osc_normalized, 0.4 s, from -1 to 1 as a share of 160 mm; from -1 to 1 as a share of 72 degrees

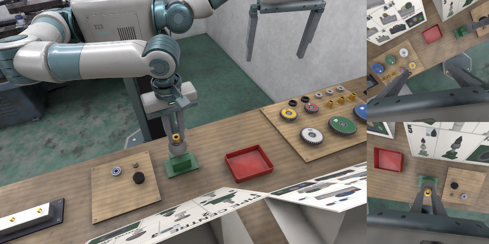R 523 233 163, 0 0 -100, 34 -94 0, 23. L 378 517 326, 0 0 -100, 0 -100 0, 128. Base. Camera 917 305 644, -68 -8 -73, -2 100 -8

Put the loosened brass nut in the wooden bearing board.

[0.000, 0.003, 0.016, 0.006, -0.005, 0.502, 0.99, 0.000, 0.000, 0.000, 0.000, 0.000, 0.000, -1.00, 0.000, 0.000, 0.000]
